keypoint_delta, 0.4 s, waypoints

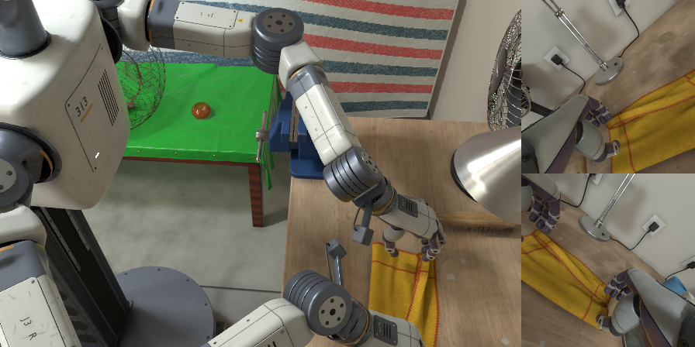R 177 797 307, 10 99 -2, 98 -10 -15, 40, tips 15 19 124, 21 74 125, 4 74 125, -13 74 122, -28 77 109. L 245 796 498, 10 99 -2, -98 11 15, 40, tips 15 -20 124, 21 -74 126, 4 -74 125, -13 -74 122, -28 -77 109. Base. Camera 1252, -3 75 66, 100 4 0

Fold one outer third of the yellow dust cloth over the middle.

R499519502518499498482503504t501513499i500491500m501491500r500488500l500488500 L503520497521498500479502506t500489500i500512500m500511500r500512500l500513500 B500500500
